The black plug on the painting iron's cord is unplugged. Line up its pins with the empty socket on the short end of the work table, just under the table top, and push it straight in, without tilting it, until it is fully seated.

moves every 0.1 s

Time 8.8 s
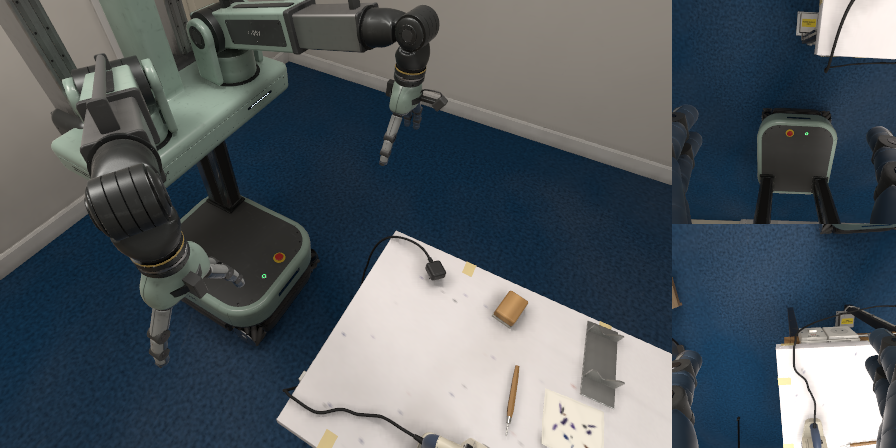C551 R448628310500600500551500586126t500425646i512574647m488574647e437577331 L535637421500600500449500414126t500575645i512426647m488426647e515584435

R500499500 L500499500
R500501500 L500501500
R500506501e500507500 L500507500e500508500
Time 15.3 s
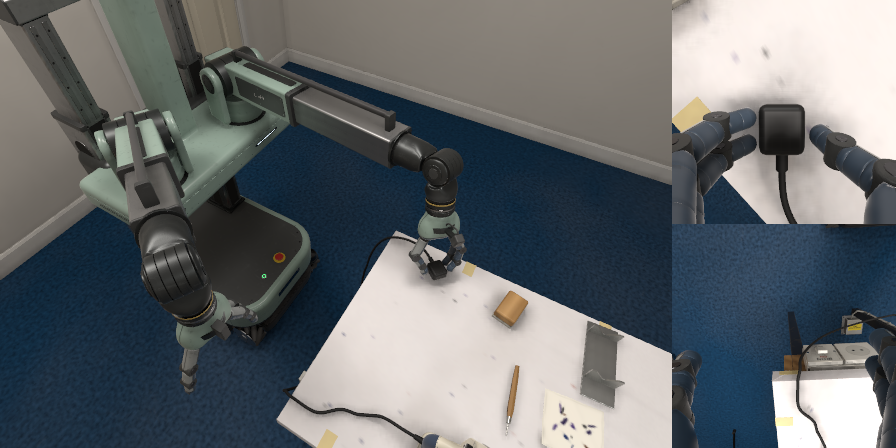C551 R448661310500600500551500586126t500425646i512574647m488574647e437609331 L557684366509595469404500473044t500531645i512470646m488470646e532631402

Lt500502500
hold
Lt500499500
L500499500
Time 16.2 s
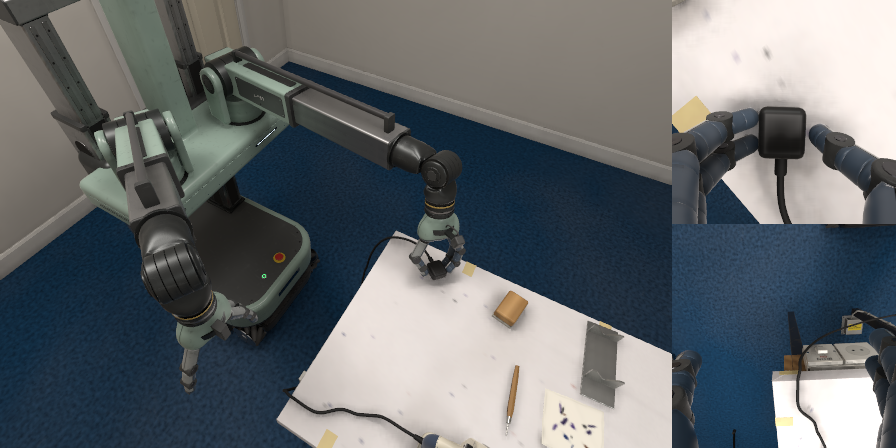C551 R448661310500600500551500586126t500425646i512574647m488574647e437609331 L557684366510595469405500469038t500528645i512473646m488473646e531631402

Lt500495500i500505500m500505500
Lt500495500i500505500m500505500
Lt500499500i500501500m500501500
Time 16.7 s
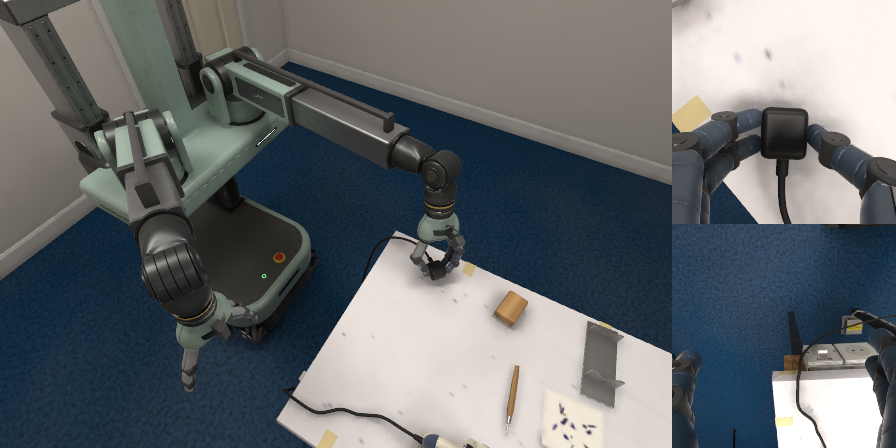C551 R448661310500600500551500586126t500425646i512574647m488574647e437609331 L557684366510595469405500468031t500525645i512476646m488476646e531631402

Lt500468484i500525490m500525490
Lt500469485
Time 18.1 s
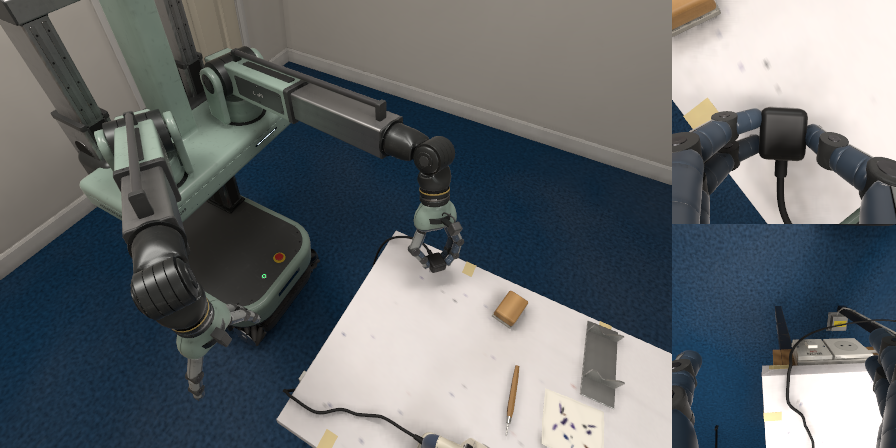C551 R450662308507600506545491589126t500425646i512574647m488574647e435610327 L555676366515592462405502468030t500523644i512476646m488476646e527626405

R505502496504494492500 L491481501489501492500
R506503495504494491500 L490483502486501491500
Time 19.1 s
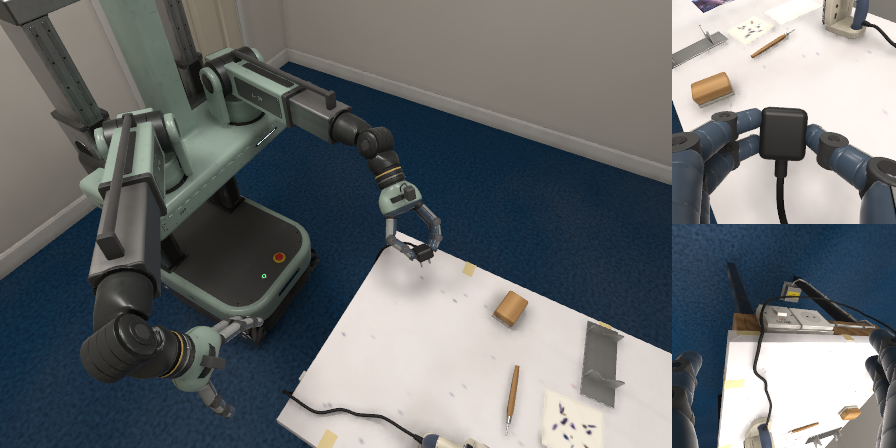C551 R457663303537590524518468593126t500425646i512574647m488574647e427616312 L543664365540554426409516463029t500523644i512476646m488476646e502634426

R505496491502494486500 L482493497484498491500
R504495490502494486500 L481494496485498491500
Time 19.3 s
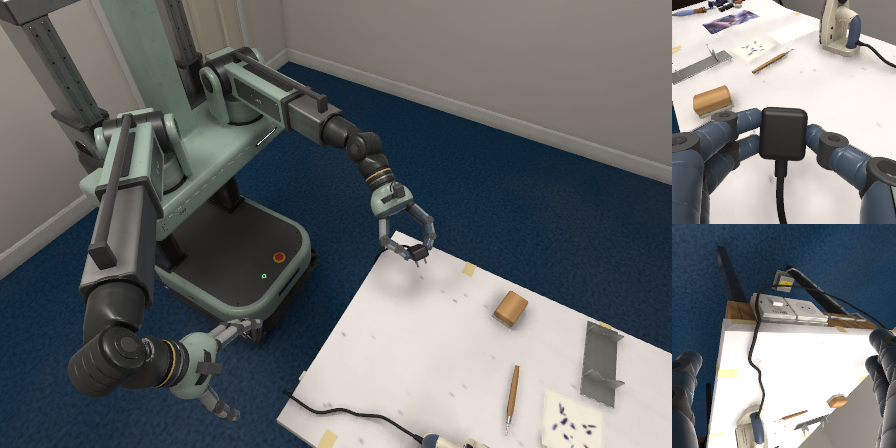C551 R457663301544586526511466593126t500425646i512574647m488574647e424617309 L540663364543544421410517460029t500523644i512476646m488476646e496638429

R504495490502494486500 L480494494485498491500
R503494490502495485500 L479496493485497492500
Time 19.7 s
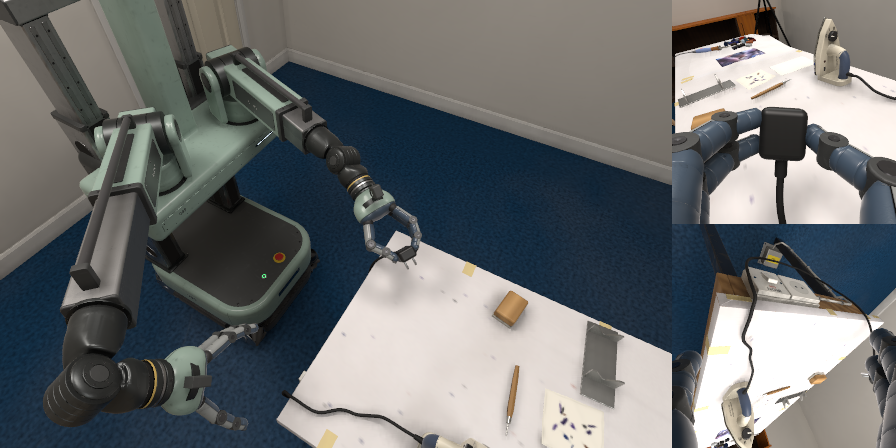C551 R458661297556576531498463593126t500425646i512574647m488574647e419620303 L532661362550525417414519453029t500523644i512476646m488476646e486646430

R500491489500496485500 L476496492487497493500
R500491488500496485500 L475497491487496493500
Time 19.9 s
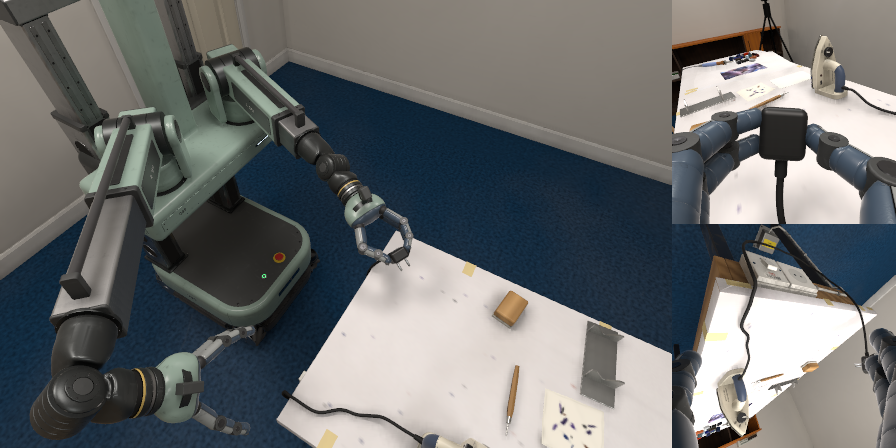C551 R458659295562571533493463593126t500425646i512574647m488574647e416621300 L528660361553516417415518450029t500523644i512476646m488476646e481650430

R499491488499496485500 L474498491488496493500
R498490487499496485500 L473499490488496494500
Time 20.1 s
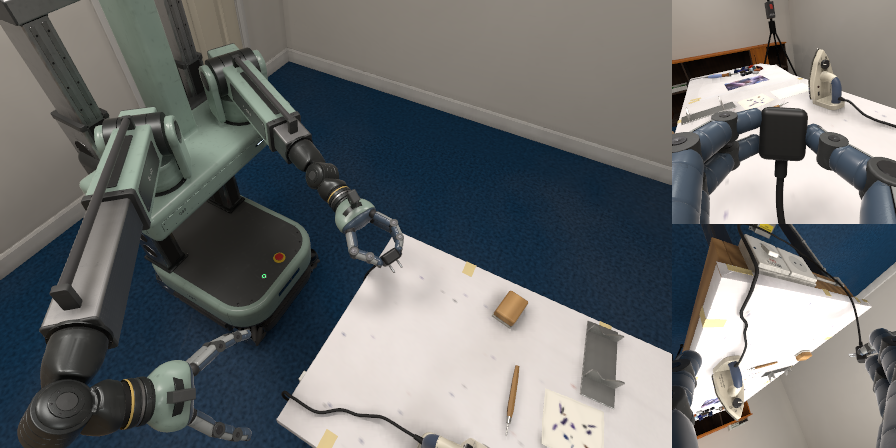C551 R458658293568565534487465593126t500425646i512574647m488574647e414623297 L523660359556508417418518446029t500523644i512476646m488476646e476654429

R498489488498497485500 L473499490489496494500
R497489487498498486500 L472500490489495494500
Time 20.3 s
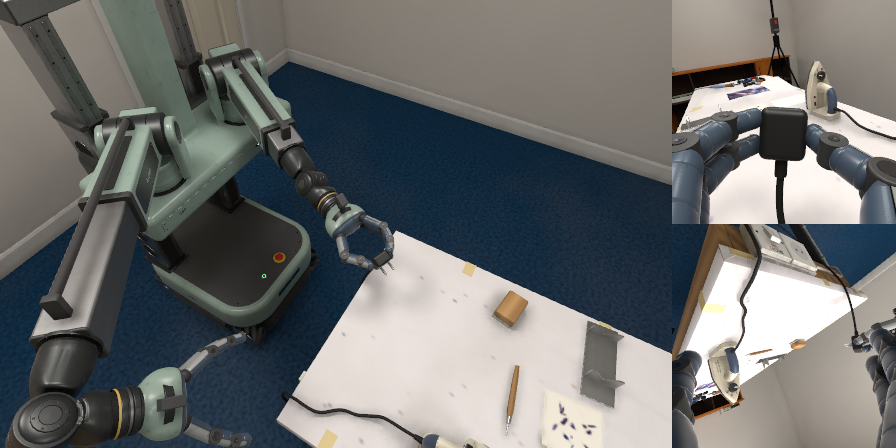C551 R458656291573559535482467593126t500425646i512574647m488574647e411624295 L519660357558500418420517443029t500523644i512476646m488476646e472657427

R497489488498498488500 L471500489489494494500
R496490489499499489500 L470501489489494495500
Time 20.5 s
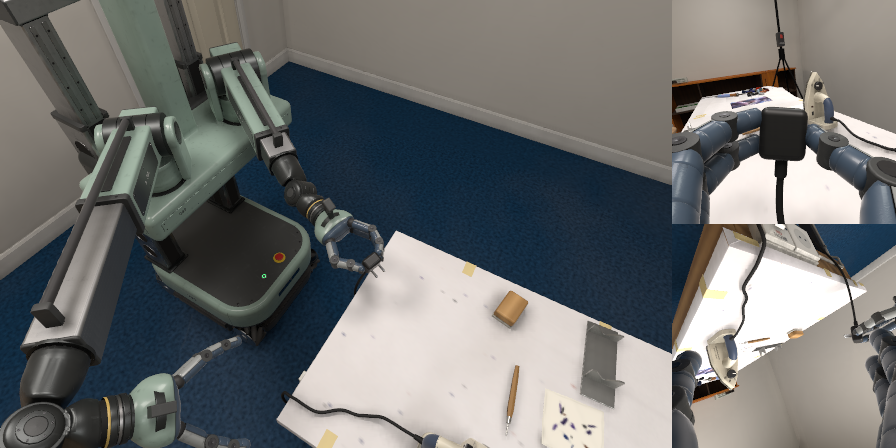C551 R457654288576554535479470593126t500425646i512574647m488574647e408626292 L513660356561492421422516439029t500523644i512476646m488476646e466661424

R496491491499499490500 L470503488490494495500
R496493493499499491500 L469504488490494496500
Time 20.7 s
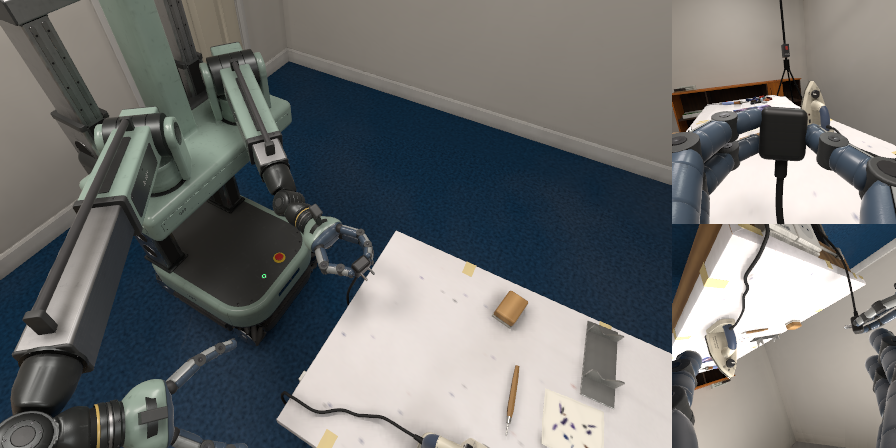C551 R456653287579549535476472593126t500425646i512574647m488574647e406627290 L508661354563486424425514435029t500523644i512476646m488476646e461664421

R496494494498499493500 L468504488490494496500
R496495495499500494500 L467504489490493496500
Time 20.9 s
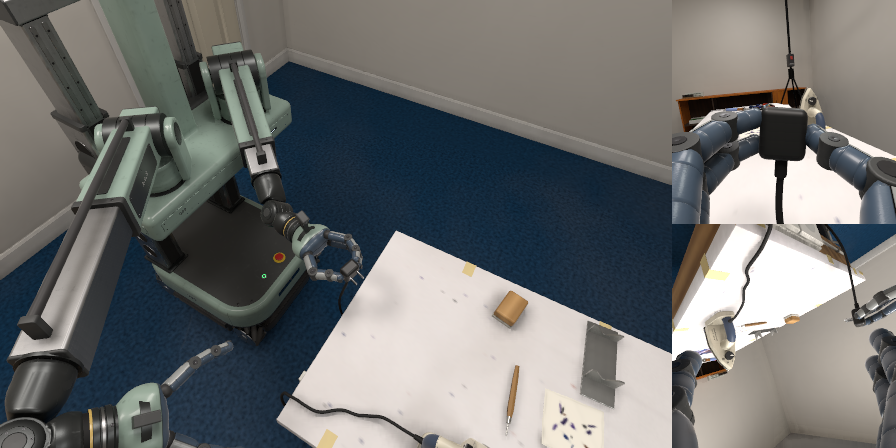C551 R455652286581546535475474593126t500425646i512574647m488574647e404628289 L502662352566480427428512432029t500523644i512476646m488476646e455668418

R497495496499500495500 L467503489491492496500
L467503489491492496500
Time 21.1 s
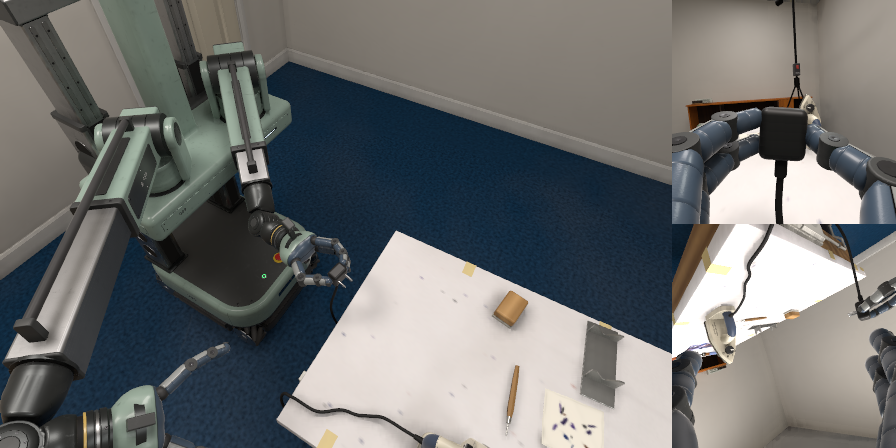C551 R455651285583544535474475593126t500425646i512574647m488574647e403628289 L496663350569474432432510427029t500523644i512476646m488476646e450672413

R500498499499500498500 L467503488491491496500
L467504489491491496500
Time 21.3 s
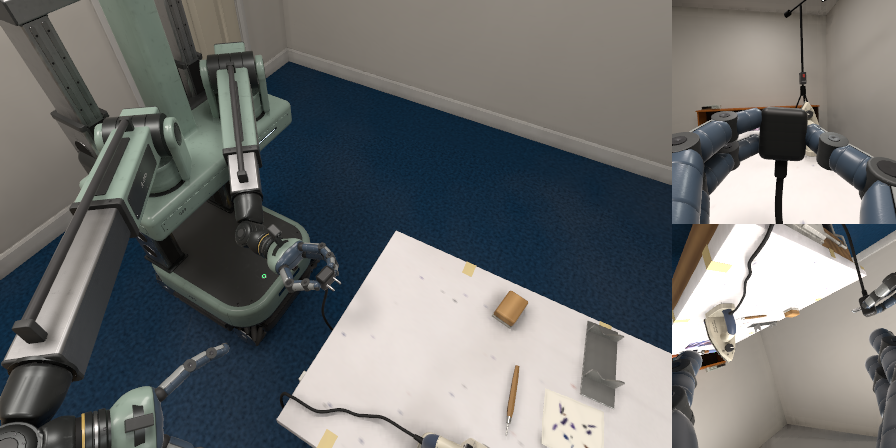C551 R455651284583543535474475593126t500425646i512574647m488574647e403628288 L490663348571469437436507423029t500523644i512476646m488476646e444675408

L467504489491491497500
L469503490492491498500
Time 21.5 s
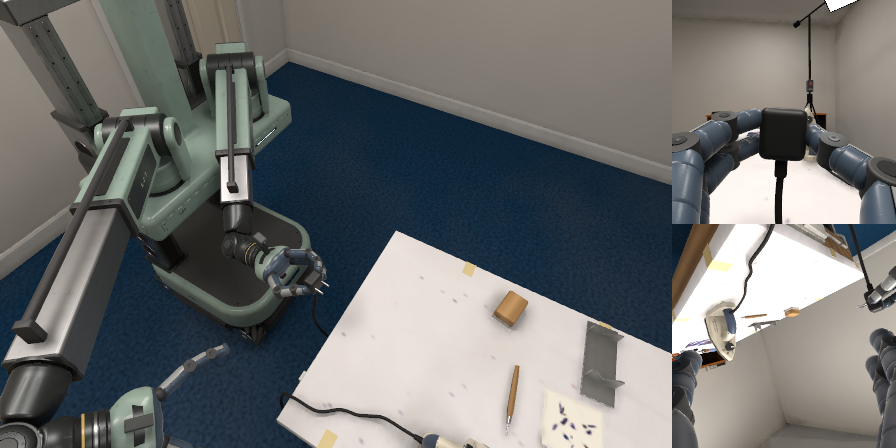C551 R455651284583543535474476593126t500425646i512574647m488574647e402629288 L484664346574464443440504420029t500523644i512476646m488476646e438678403

L473501490493492498500
L478500492494493499500
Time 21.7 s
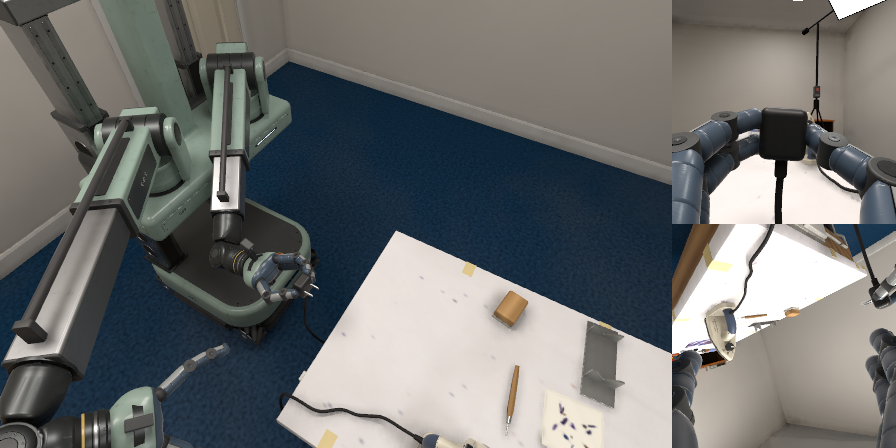C551 R455651284583543535474476593126t500425646i512574647m488574647e402629288 L479665344577461448445502417029t500523644i512476646m488476646e432680398

L483499493495494499500
L488499496
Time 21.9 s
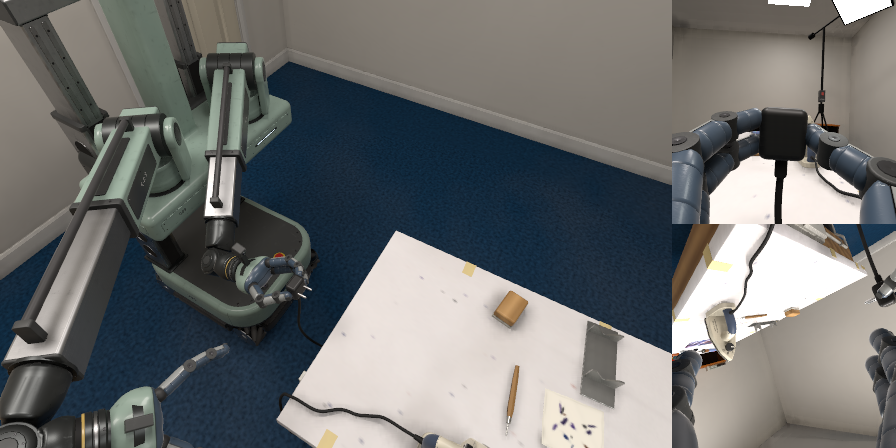C551 R455651284583543535474476593126t500425646i512574647m488574647e402629288 L476665343578460452448499415029t500523644i512476646m488476646e429682394

L493499498498497499500t500471487i500526490
L497499500
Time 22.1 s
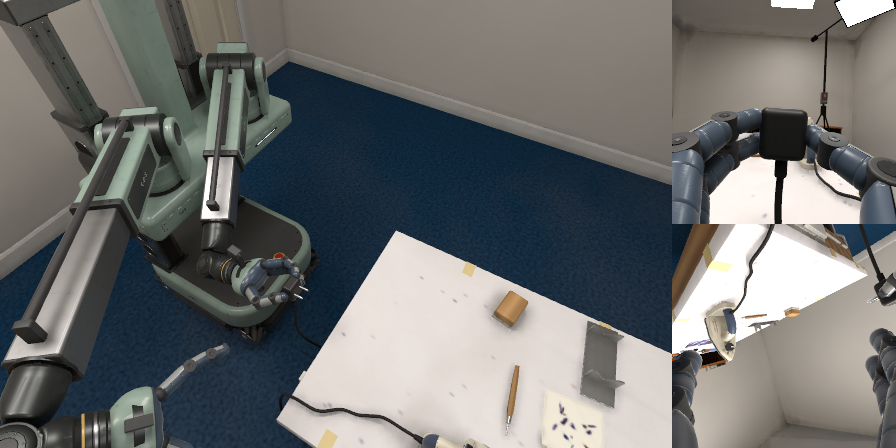C551 R455651284583543535474476593126t500425646i512574647m488574647e402629288 L475665343579459454449499414029t500523644i512476646m488476646e427682392

hold
hold
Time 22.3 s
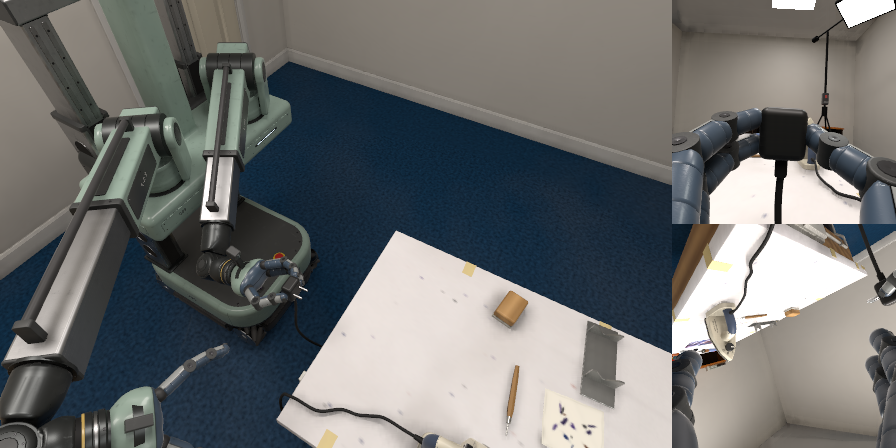C551 R455651284583543535474476593126t500425646i512574647m488574647e402629288 L474665343579459454449499414029t500523644i512476646m488476646e427683392

hold
hold
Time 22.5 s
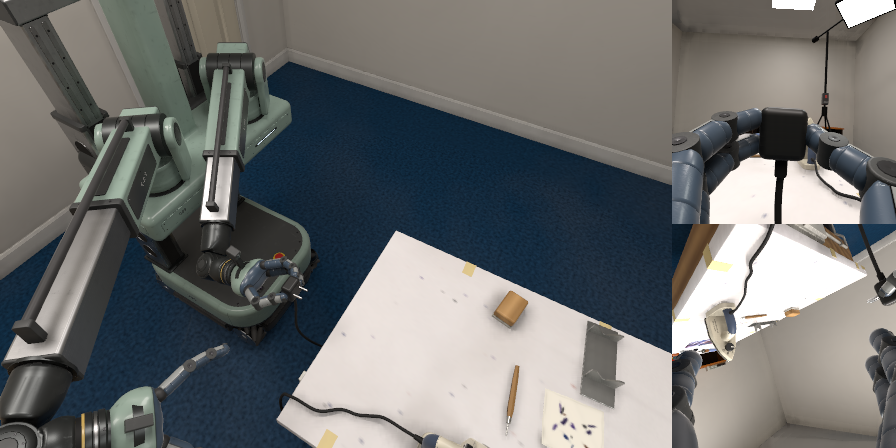C551 R455651284583543535474476593126t500425646i512574647m488574647e402629288 L474665343579459454449499414029t500523644i512476646m488476646e427683392

hold
R501498501 L501499501
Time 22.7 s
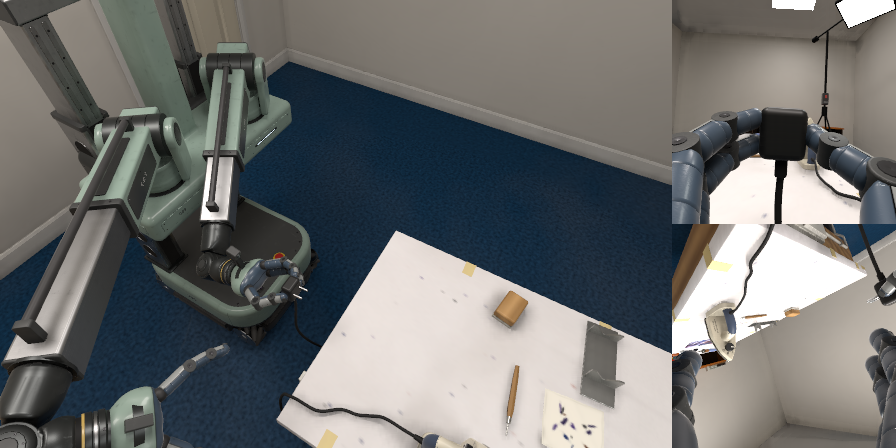C551 R455651284583543535474476593126t500425646i512574647m488574647e402629288 L474665343579459454449499414029t500523644i512476646m488476646e427683392

hold
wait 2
R501500501 L501500501
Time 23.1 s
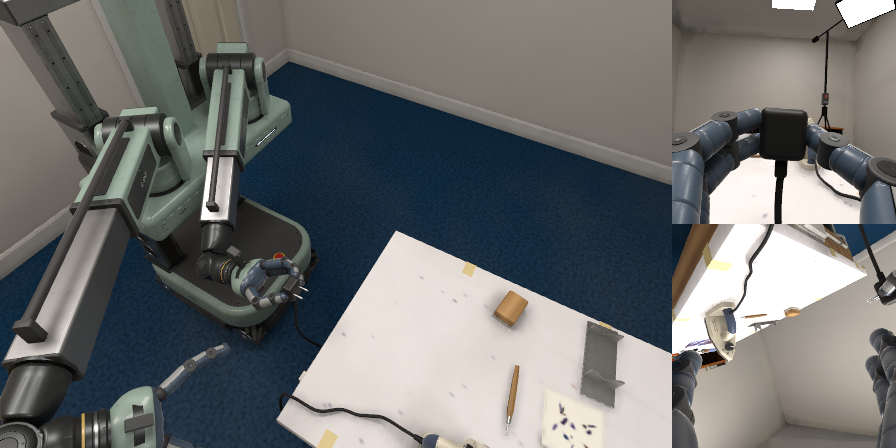C551 R455651284583543535474476593126t500425646i512574647m488574647e403628288 L475665343579459454449499414029t500523644i512476646m488476646e427683392

R501503501e500505500 L501503501e500504500
R500509501e500511500 L501509501e500510500
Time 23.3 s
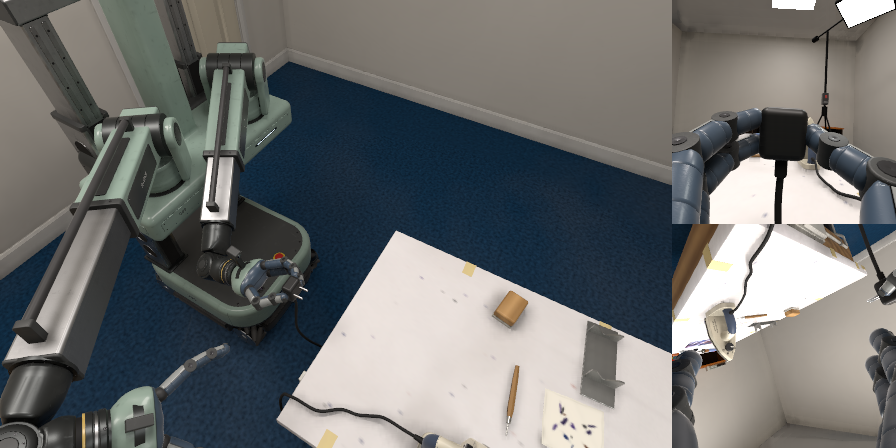C551 R455652284583543535474476593126t500425646i512574647m488574647e403629288 L475665343579459454449499414029t500523644i512476646m488476646e427683392

R500516501e500517500 L501516501e500517500
R500521501e500523500 L500522500e500522499
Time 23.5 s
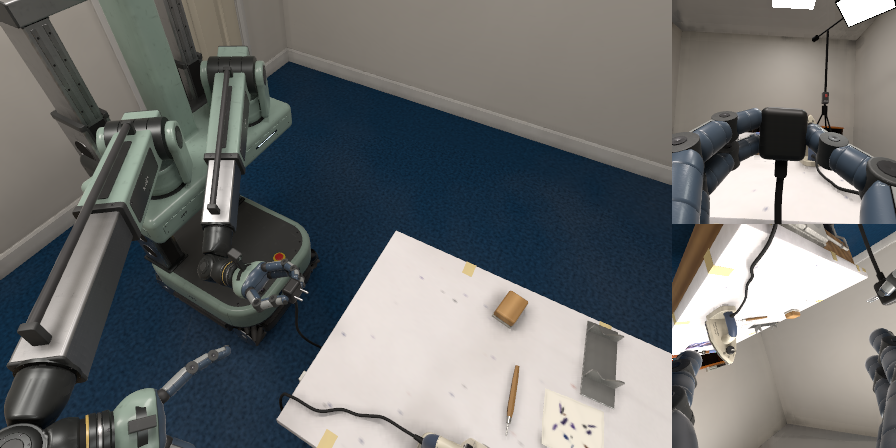C551 R455654285583543535474476593126t500425646i512574647m488574647e403632288 L475668343579459454449499414029t500523644i512476646m488476646e427686392

R501527501e500528500 L500527501e500527499
R501529501e500530499 L500529500e500530499
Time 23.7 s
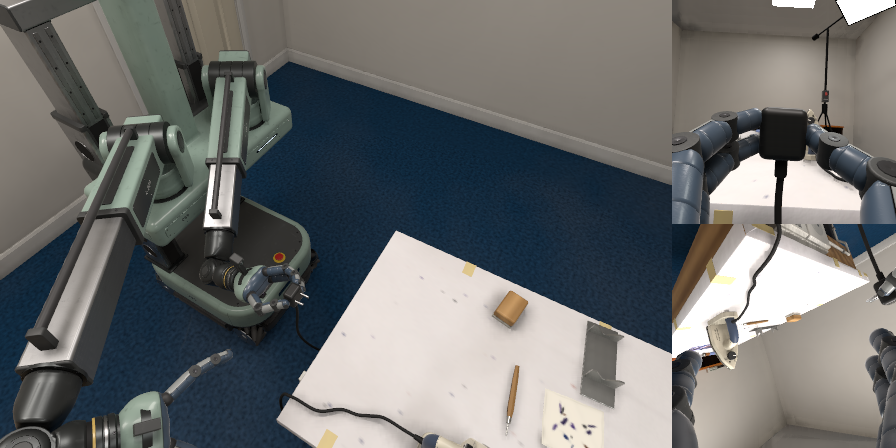C551 R455659285583543535474476593126t500425646i512574647m488574647e403636288 L475673343579459454449499414029t500523644i512476646m488476646e427690392

R501529501e500530499 L501528501e500529500
R500526501e500527499 L501526501e500527499
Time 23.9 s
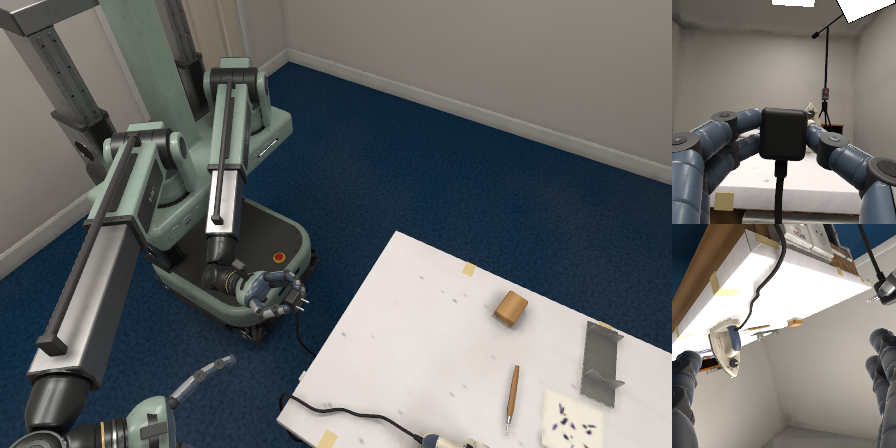C551 R455665285583543535474476593126t500425646i512574647m488574647e403642289 L475678343579459454449499414029t500523644i512476646m488476646e427696392

R500525501e500526499 L501525501e500526499
R500524501e500526499 L501525501e500526500
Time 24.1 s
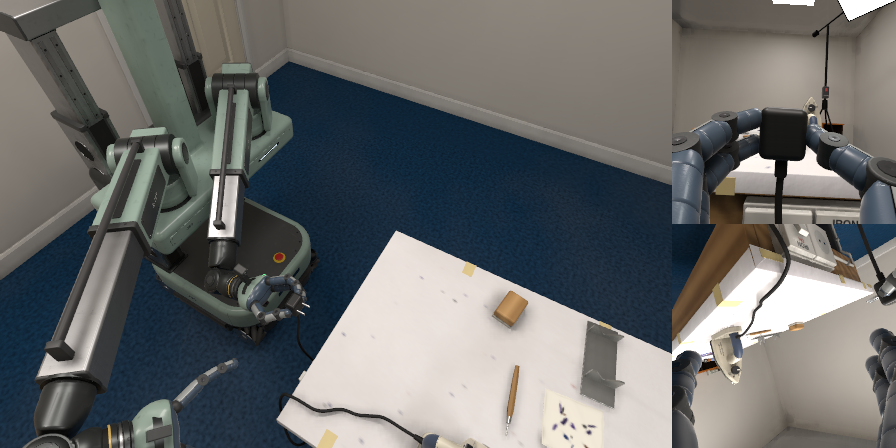C551 R455669285583543535474476593126t500425646i512574647m488574647e403647289 L475683343579459454449499414029t500523644i512476646m488476646e427701392

R501523501e500524499 L500523500e499525499
R501523501e500525499 L500523501e500524500
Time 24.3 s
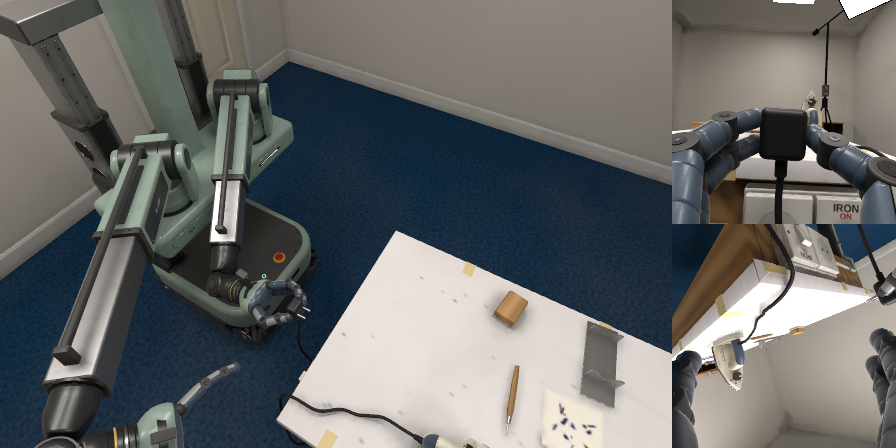C551 R455674285583543535474476593126t500425646i512574647m488574647e402651289 L475688343579459454449499414029t500523644i512476646m488476646e427705392

R501523501e500524499 L500523501e500524500
R500520500e500522499 L501521501e500521500
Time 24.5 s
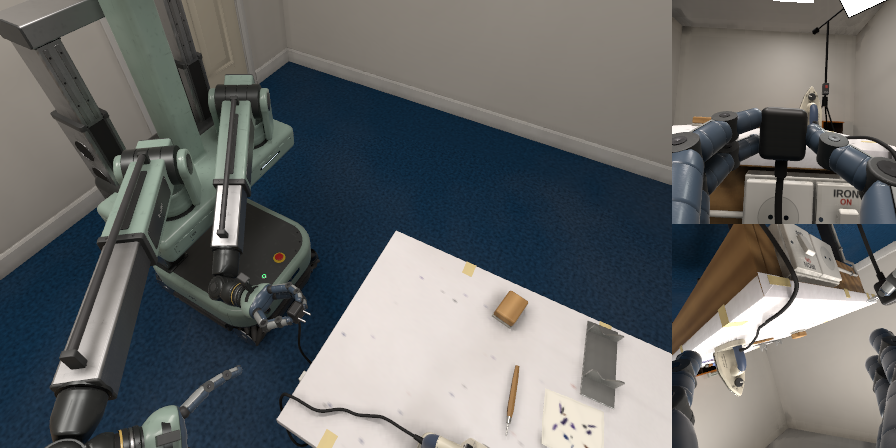C551 R455678285583543535474476593126t500425646i512574647m488574647e403655289 L475692343579459454449499414029t500523644i512476646m488476646e427709392

R500518500e500520499 L501518500e500520500
R500520500e500522499 L501520500e500521499
